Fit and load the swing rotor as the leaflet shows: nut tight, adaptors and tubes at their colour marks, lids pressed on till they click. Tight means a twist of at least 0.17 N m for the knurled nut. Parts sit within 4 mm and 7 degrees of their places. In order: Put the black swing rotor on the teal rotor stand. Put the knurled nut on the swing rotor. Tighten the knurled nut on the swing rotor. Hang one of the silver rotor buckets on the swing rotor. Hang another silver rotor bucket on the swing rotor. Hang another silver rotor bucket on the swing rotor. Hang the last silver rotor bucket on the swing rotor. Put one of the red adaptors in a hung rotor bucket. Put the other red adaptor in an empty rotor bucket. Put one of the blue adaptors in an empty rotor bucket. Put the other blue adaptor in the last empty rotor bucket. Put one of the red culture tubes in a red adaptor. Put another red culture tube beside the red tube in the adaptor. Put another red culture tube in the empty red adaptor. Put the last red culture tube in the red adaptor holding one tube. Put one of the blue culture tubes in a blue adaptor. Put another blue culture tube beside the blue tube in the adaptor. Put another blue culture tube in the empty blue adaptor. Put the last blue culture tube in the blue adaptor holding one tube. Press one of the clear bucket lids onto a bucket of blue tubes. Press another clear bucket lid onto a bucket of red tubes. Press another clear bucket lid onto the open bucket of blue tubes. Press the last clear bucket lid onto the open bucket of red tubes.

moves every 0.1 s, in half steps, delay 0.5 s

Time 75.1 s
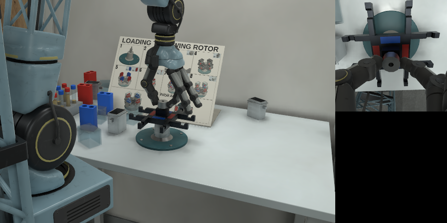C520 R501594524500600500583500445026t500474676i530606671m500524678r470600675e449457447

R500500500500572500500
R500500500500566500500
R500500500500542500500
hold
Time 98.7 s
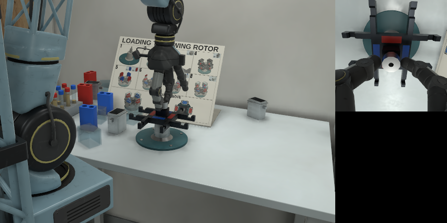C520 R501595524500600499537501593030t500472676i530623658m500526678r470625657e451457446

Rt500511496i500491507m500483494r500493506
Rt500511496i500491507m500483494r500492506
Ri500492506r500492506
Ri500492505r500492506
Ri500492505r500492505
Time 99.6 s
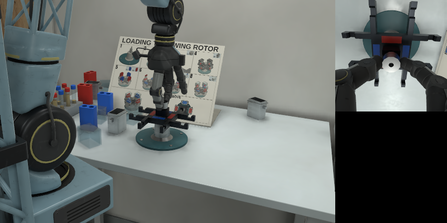C520 R501595524500600499537501593026t500475676i530611668m500524678r470613667e451457446

hold
Ri500497501
Ri500499500r500497501
hold
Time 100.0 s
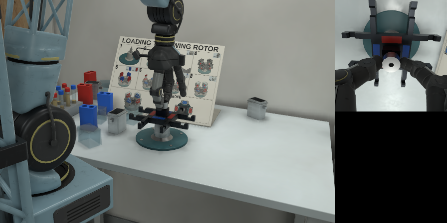C520 R501595524500600499537501593026t500475676i530601674m500524678r470603672e451457446

Ri500497501r500497501
hold
hold
hold
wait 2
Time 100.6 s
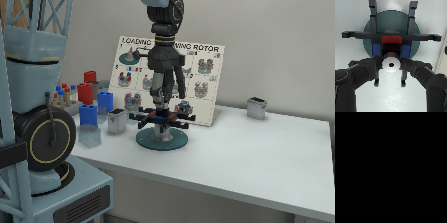C520 R501595524500600499537501593026t500475676i530595676m500524678r470594676e451457446

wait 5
R500498500500506500500
R500498500500518500500
R500498500500528500500
R500498500500532500500
R500498500500532500500
R500498500500530500500
R500498500500530500500
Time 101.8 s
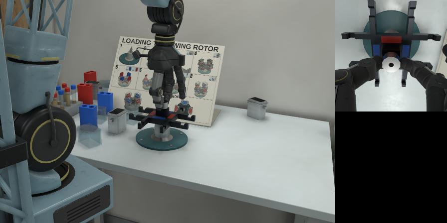C520 R501595524500600499542501591026t500475676i530595676m500524678r470594676e451457446

R500498500500530500500
R500498500500530500500
R500498500500532500500
R500498500500532500500
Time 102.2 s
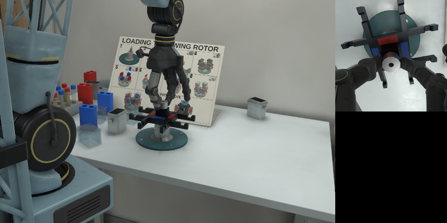C520 R501595524500600499562501578026t500475676i530595676m500524678r470594676e451457446

R500498500500530500500
R500498500500530500500
R500498500500530500500
R500498500500530500500
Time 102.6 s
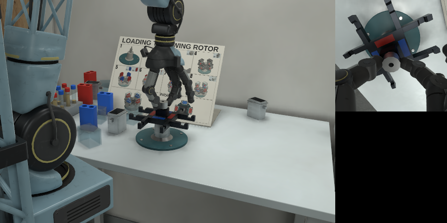C520 R501595524500600499579501562026t500475676i530595676m500524678r470594676e450457446

R500498500500530500500
R500498500500530500500
R500498500500532500500
R500498500500526500500
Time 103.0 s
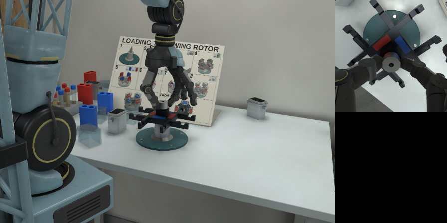C520 R501595524500600499591500542026t500475676i530595676m500524678r470594676e450457447

hold
hold
R500498500500504500500
R500498500500528500500
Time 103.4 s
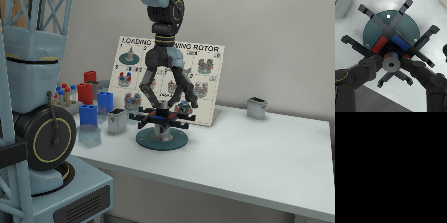C520 R501595524500600499598500520026t500475676i530595676m500524678r470594676e450457447

R500498500500554500500
R500498500500570500500
R500498500500572500500
R500498500500572500500
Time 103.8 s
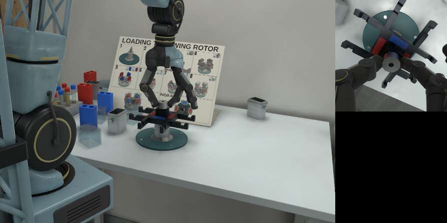C520 R501595524500600499599500514026t500475676i530595676m500524678r470594676e450457447

R500498500499572499500
R500498500499572499500
R500498500501572499500
R500498500501572499500
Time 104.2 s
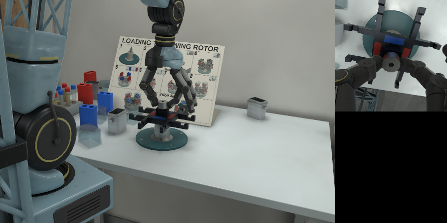C520 R501595524500600500595500467026t500475676i530595676m500524678r470594676e449457447

R500498500500572500500
R501500501500572500500
R500498500500572500500
R500498500500566500500
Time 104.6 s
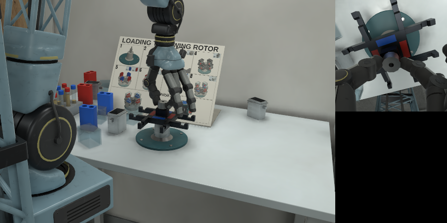C520 R501595524500600500564500423026t500475676i530595676m500524678r470594676e449457447

R500498500500538500500
R500498500500512500500
hold
hold
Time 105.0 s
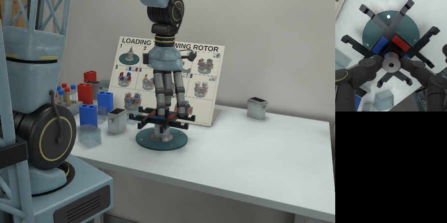C520 R501595524500600500515500401026t500475676i530595676m500524678r470594676e448457448

R500500500500500500500t500507498m500488496
Rt500502499m500496499
Rt500499500m500501500
hold
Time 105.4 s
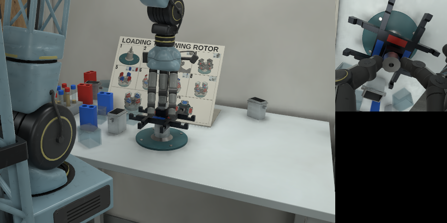C520 R501595524500600500497500400027t500474676i530595676m500524678r470594676e448457448

Rt500499500m500501500
Rt500499500
Rt500496500m500503500
Rt500496500m500503500
Rt500497500
Ri500515492r500514493
Ri500517491r500517491
Ri500520488r500521488
Ri500516489r500518488
Ri500513490r500513490
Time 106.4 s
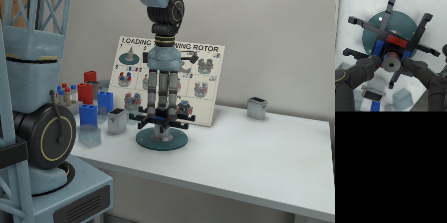C520 R501595524500600500497500400036t500470676i530595676m500528678r470594676e448457448

Ri500509493r500508493
Ri500505495
hold
Ri500501499r500502499
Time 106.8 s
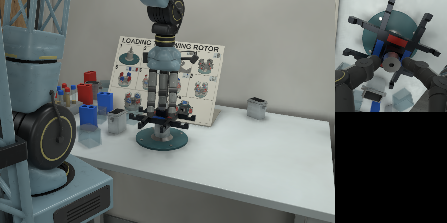C520 R501595524500600500497500400036t500469676i530615665m500529678r470616664e448457448

hold
hold
R500500500500494500500
R500500500500472500500
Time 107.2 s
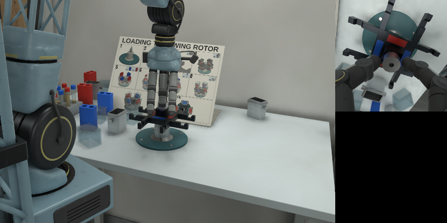C520 R501595524500600500497500400036t500469676i530623658m500529678r470624658e448457448

R500500500500450500500r500502498
R501500499500440500500
R501500499500438500500
R501498499500438500500
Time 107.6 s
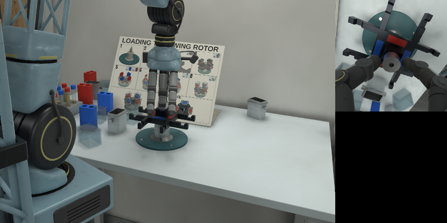C520 R501595524500600500499500400036t500469676i530624657m500529678r470623658e448457448

R499498499500438500500r500503497
R499500499500440500500
R500500500500440500500
R500500500499438501500
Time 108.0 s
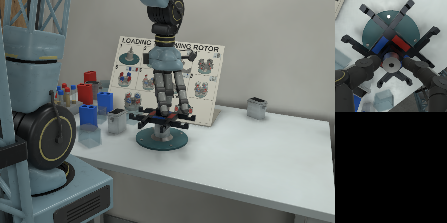C520 R501595524500600499539500408036t500469676i530624657m500529678r470623659e448457448

R500500500499438501500
R500500500501440501500
R499500501501440501500
R500500500500440500500
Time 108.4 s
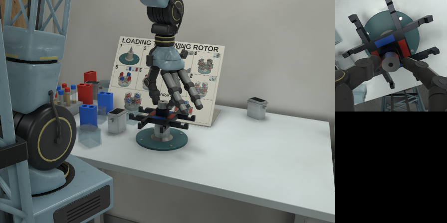C520 R501595524500600499576499435036t500469676i530624657m500529678r470623659e449457447

R500500500500440500500
R500500500500438500500
R500500500500438500500
R500500500500440500500
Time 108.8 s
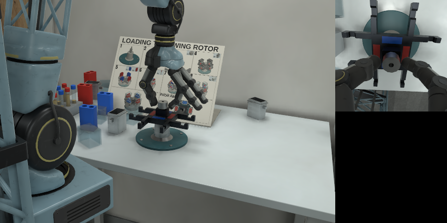C520 R501595524500600499597500477036t500469676i530624657m500529678r470622659e449457447

R501498499500440500500
R501498499500440500500
R500500500499438501500
R500500500499438501500
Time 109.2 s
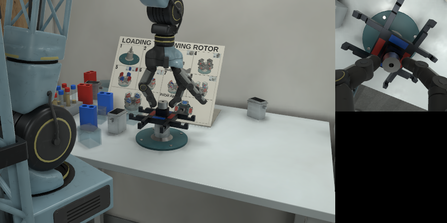C520 R501595524500600499597500523036t500469676i530624657m500529678r470622659e450457447

R501500499500440500500
R501500499500440500500
R500500500500440500500
R500500500501440501500
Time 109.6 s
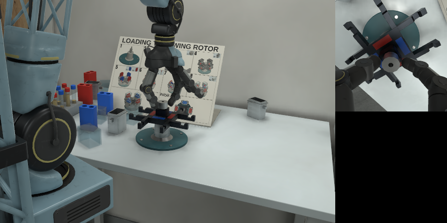C520 R501595524500600499577500564036t500469676i530624657m500529678r470622659e450457447

R499500499501438501500
R500500500500444500500
R500500500499468499500
R500500500500490500500
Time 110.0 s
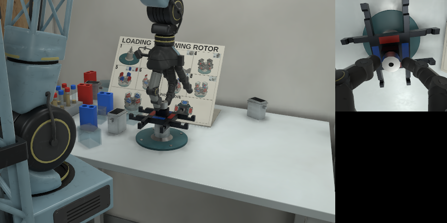C520 R501595524501600499540501592036t500469676i530624657m500529678r470622659e451457446

hold
hold
hold
hold
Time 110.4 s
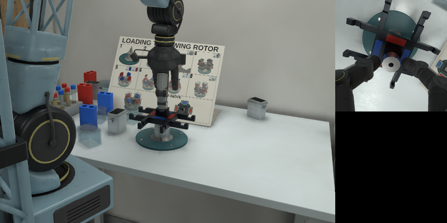C520 R501595524501600499503501600036t500469676i530624657m500529678r470622659e451457446

hold
Rt500502500m500497500r500502498
Rt500505500m500495500
Rm500495500
Rt500505500m500495500
Rt500500501m500498500
Rt500504499i500499501m500493498r500502498
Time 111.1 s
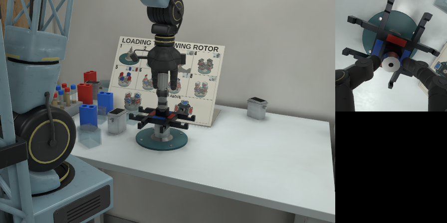C520 R501595524500600500503500600036t500469676i530624657m500529678r470622659e451457446

Rt500508497i500493506m500488495r500499501
Rt500511496m500483494r500495504
Ri500492506r500492506
Rt500511496i500492506m500483494r500491507
Ri500492506r500492506
Ri500492505r500492505
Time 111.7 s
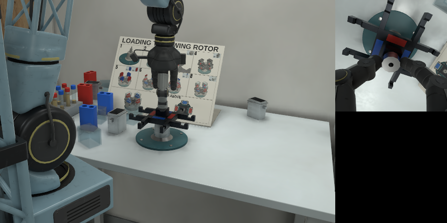C520 R501595524500600500503500600028t500473676i530624657m500524678r470621660e451457446

Ri500492505r500496502
Rt500510497i500492505r500499501
Ri500492505r500496502
Ri500492505r500494503
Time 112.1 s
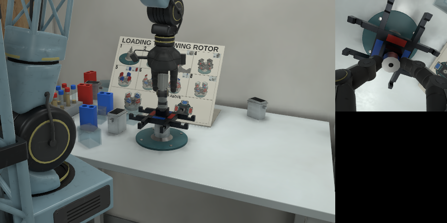C520 R501595524500600500503500600026t500474676i530614665m500523678r470613667e451457446

Ri500494503r500496502
Rr500496502
Rr500495502
Ri500498501r500495502
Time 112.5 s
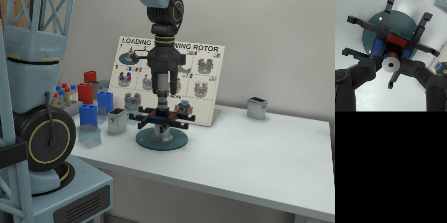C520 R501595524500600500503500600026t500474676i530605671m500523678r470608670e451457446

hold
Ri500497501r500496501
hold
hold
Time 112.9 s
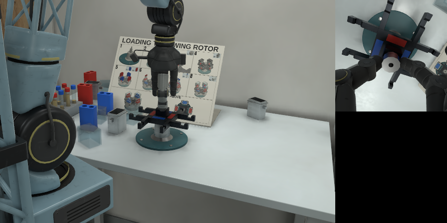C520 R501595524500600500503500600026t500474676i530598675m500523678r470602673e451457446

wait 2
R500498500500506500500
R500498500500534500500
R500498500500560500500
R500498500500570500500
R500498500500572500500
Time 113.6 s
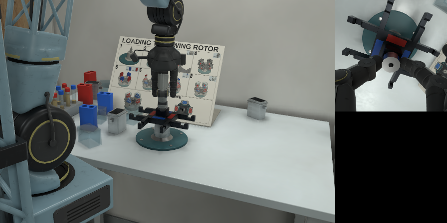C520 R501595524500600500503500600026t500474676i530594676m500523678r470594676e451457446

R500498500500572500500
R500498500500572500500
R500498500500572500500
R500498500500572500500
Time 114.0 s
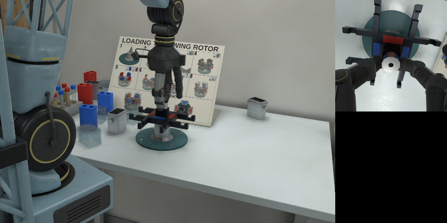C520 R501595524500600500539500592026t500474676i530594676m500523678r470594676e451457446

R500498500500572500500
R500498500500572500500
R500498500500572500500
R500500500500572500500
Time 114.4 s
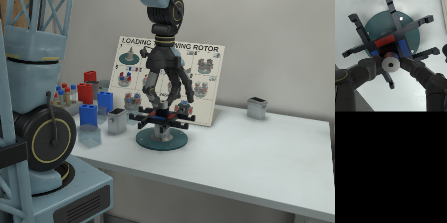C520 R501595524500600500581500558026t500474676i530594676m500523678r470594676e450457447

R500500500500572500500
R500498500500572500500
R500498500499572499500
R500498500499572499500
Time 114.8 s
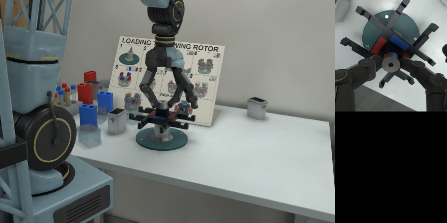C520 R501595524500600499600500508026t500474676i530594676m500523678r470594676e450457447

R500498500500570500500
R500500500500570500500
R500500500500572500500
R500498500500572500500
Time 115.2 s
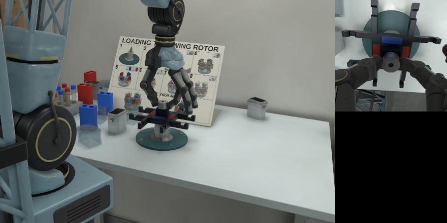C520 R501595524500600499589500455026t500474676i530594676m500523678r470594676e449457447

R500498500501572499500
R500500500500572500500
R500498500500566500500
R500498500500542500500
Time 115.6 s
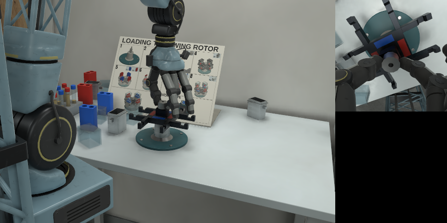C520 R501595524499600499553500415026t500474676i530594676m500523678r470594676e449457448

hold
hold
hold
R500500500500500500500t500505499m500492498
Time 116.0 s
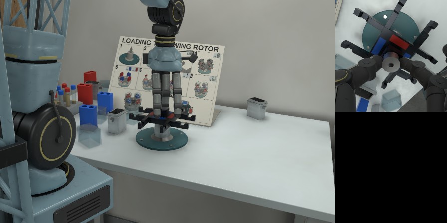C520 R501595524499600500503500400026t500474676i530594676m500523678r470594676e448457448

Rt500501500m500499500
Rt500499500m500501500
hold
Rt500499500m500500499
Rt500499500i500502499m500501500r500502499
Rt500496500i500504498m500504500r500504498
Rt500495500m500504500
Rt500497500i500506497m500503500r500506497
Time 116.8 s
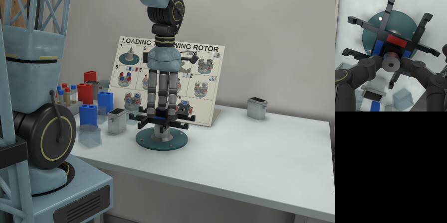C520 R501595524500600500497500400030t500472676i530594676m500525678r470594676e448457448

Ri500514492r500513493
Ri500520488r500520488
Ri500519487
Ri500513490r500511493
Ri500508493r500507495
Ri500505496r500506495
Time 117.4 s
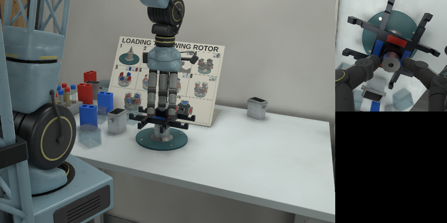C520 R501595524499600500497500400037t500468676i530600674m500529678r470599673e448457448

Rr500506496
Ri500502499
hold
hold
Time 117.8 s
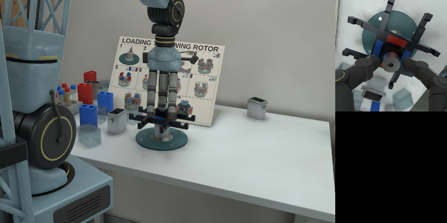C520 R501595524499600500497500400037t500469676i530620660m500529678r470618662e448457448

hold
R500500500500486500500
R500500500500462500500
R500500500500444500500
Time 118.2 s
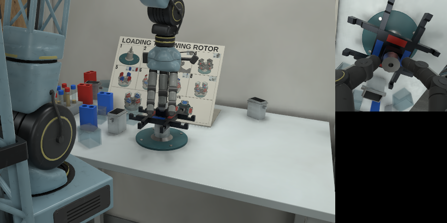C520 R501595524499600500497500400037t500469676i530625657m500529678r470624657e448457448

R500500500500438500500
R501500499500438500500
R501500499500440500500
R500498500500440500500
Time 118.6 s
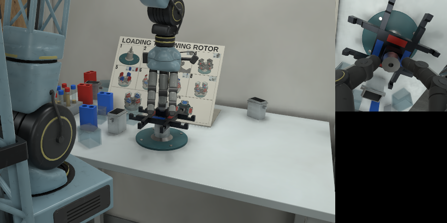C520 R501595524500600500505500400037t500469676i530625657m500529678r470624657e448457448

R500498500500440500500
R500500500500438500500
R500500500499438501500
R500500500499440501500
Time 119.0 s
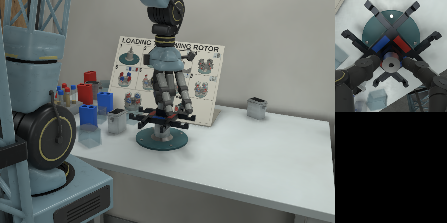C520 R501595524500600500549500413037t500469676i530625657m500529678r470624657e449457448

R500500500501440501500
R500500500501440501500
R501500499500440500500
R500500500500438500500
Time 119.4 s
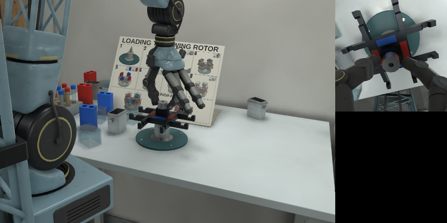C520 R501595524500600499583500444037t500469676i530625657m500529678r470624657e449457448

R499500501500438500500
R500500500500440500500
R501500499500440500500
R501500499500438500500
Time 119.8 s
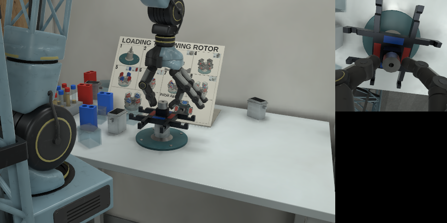C520 R501595524499600499599500486037t500469676i530625657m500529678r470624657e450457448

R500500500500438500500
R500500500499440501500
R500498500499440501500
R500500500500440500500
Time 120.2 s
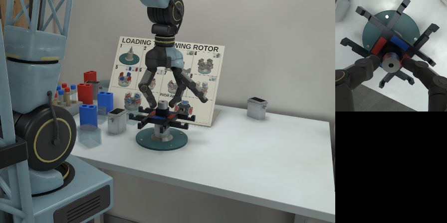C520 R501595524500600499595500532037t500469676i530625657m500529678r470624657e450457447

R500500500500440500500
R499500499500438500500
R500500500501438501500
R500500500501440501500
